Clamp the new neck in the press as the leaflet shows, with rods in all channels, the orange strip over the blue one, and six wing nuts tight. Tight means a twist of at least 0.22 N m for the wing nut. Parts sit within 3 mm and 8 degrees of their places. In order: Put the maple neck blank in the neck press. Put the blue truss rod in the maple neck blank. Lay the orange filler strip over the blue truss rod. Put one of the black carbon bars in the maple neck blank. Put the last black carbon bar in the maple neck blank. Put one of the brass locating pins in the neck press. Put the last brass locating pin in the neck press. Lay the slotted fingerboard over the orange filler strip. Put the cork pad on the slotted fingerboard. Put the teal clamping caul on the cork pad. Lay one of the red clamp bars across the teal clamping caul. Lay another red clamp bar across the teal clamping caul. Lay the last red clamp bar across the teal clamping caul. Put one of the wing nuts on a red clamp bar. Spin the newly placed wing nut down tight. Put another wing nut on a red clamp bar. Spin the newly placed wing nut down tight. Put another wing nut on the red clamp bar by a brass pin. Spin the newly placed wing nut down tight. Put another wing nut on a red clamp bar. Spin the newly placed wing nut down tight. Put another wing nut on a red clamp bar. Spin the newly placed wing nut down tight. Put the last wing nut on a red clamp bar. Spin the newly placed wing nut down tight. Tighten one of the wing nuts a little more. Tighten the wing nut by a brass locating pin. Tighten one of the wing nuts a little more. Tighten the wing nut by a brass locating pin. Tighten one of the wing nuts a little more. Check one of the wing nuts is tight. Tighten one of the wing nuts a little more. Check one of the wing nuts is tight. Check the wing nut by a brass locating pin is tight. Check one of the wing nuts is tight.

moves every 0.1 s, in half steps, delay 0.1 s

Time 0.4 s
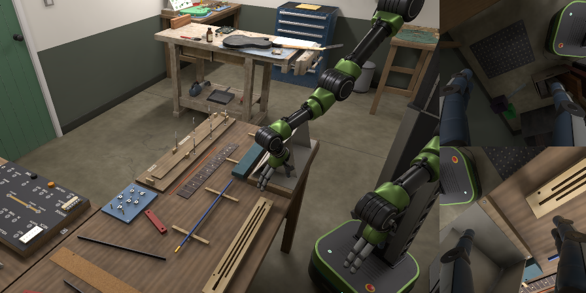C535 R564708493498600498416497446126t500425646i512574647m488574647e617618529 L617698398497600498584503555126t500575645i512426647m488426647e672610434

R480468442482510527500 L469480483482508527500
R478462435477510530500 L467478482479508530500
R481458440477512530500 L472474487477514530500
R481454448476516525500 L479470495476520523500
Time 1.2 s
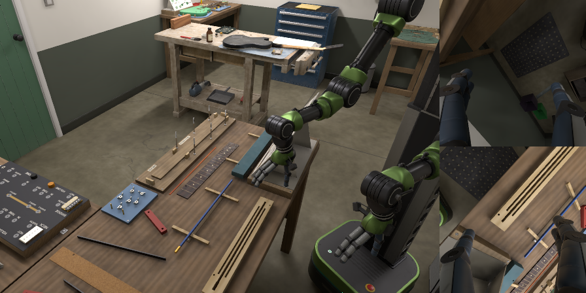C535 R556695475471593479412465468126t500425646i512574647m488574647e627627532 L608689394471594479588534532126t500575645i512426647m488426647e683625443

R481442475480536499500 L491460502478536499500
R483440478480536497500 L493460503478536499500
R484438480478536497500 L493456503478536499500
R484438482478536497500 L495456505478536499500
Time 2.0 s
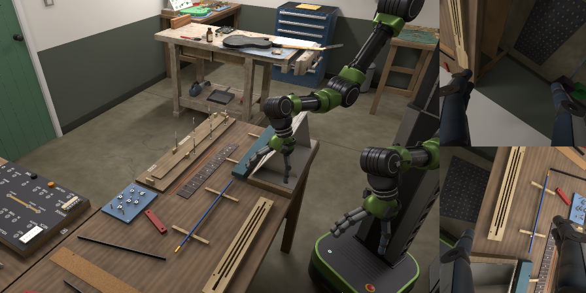C535 R550675468462588472408465516126t500425646i512574647m488574647e626627534 L605675394460587470592536484126t500575645i512426647m488426647e688631451

R491440496480536497500 L502452502478536499500
R494442501480536497500 L502450500478536499500
R495444503481538494500 L504452501480536497500
R495444503482538490500 L504450501481538494500
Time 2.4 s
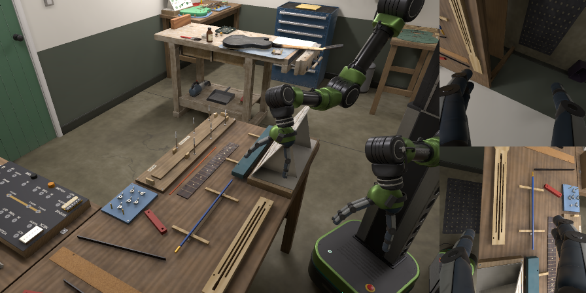C535 R548665467457586471413469539126t500425646i512574647m488574647e627629536 L605667394455583469586532461126t500575645i512426647m488426647e691634454

R495444505484536488500 L506452501484538490500
R496446507485536486500 L507452504485536486500
R497448512487536487500 L509450506485536484500
R501448515485538486500 L510446509486536482500
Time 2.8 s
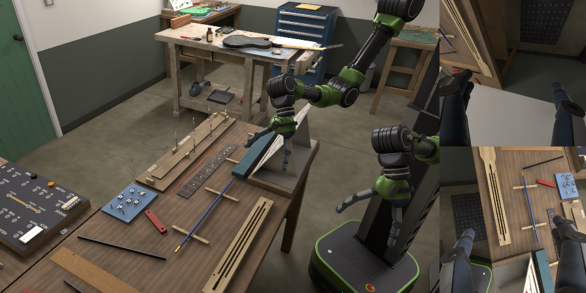C535 R547656468457586473422480559126t500425646i512574647m488574647e627629538 L605659394453583471577523440126t500575645i512426647m488426647e693635455

R502446519485536486500 L514444511486536482500
R505446522485536484500 L518444512486536482500
R505446524485536484500 L521444517485536484500
R506446526485538484500 L523444517485536484500
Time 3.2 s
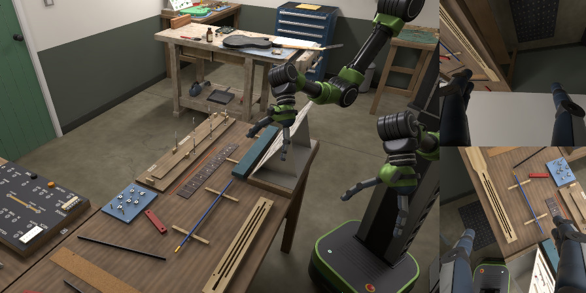C535 R546648471459587474435492576126t500425646i512574647m488574647e627630539 L607650396456586474564510424126t500575645i512426647m488426647e693635456

R507446530487538487500 L524444520486536482500
R509446531487536487500 L526444520486536482500
R509446533487536487500 L528442521486536482500
R510446535485536486500 L530440521488536483500
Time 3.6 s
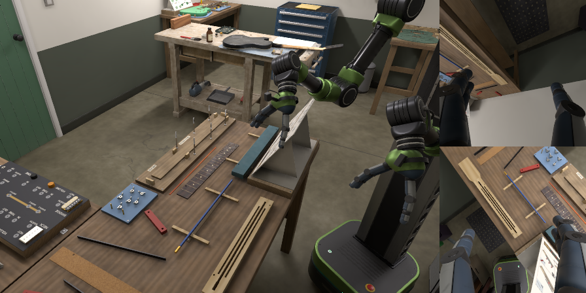C535 R547639476461589476453503588126t500425646i512574647m488574647e628631541 L611641399459588476547497412126t500575645i512426647m488426647e694636458

R512448538485536486500 L530440521487534485500
R514452538487534487500 L530444521487534485500
R512458536489530487500 L529450519489530487500
R510466529492524490500 L523460516491524488500
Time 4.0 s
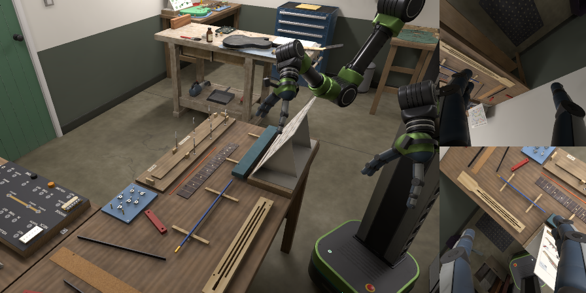C535 R549630482463590476472514595126t500425646i512574647m488574647e628632544 L616631403463590477527487405126t500575645i512426647m488426647e695636458

R508476520493516494500 L516472510494516492500
R506486510497508497500 L509484506
hold
hold
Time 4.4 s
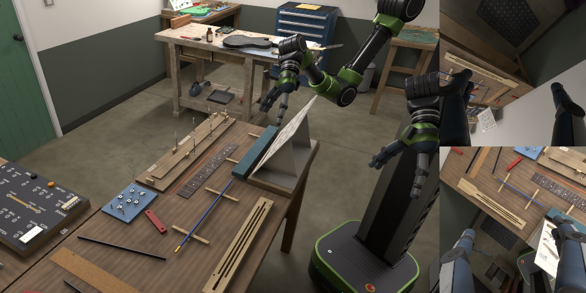C535 R550627485465590476482518597126t500425646i512574647m488574647e628632545 L618627405465591477518482403126t500575645i512426647m488426647e695636459

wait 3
R503498503 L504498501
R505496503 L506496501
hold
hold
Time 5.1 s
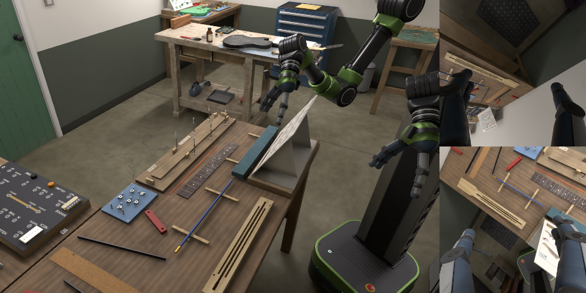C535 R550627485465590476482518597126t500425646i512574647m488574647e628632545 L618626405465591477518482403126t500575645i512426647m488426647e695636459

hold
hold
B496498500
B488494500
B480489500
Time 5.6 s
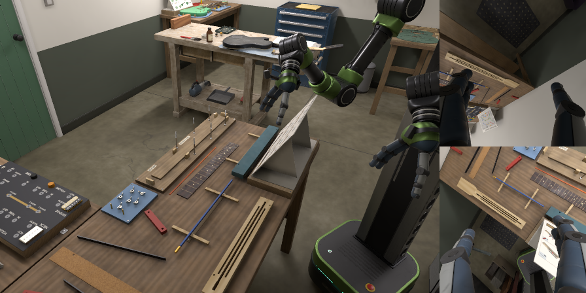C535 R551627486465591476482518597126t500425646i512574647m488574647e629632546 L619627405465591477518482403126t500575645i512426647m488426647e695636459

B473485500
B466481500
B460476498
B455473498
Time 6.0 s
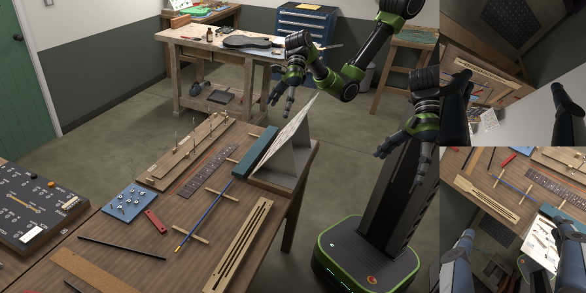C535 R559626499465590476482518597126t500425646i512574647m488574647e635632556 L627626418465591477518482403126t500575645i512426647m488426647e702637470

B450471498
B446470500
B442469501
B440469501
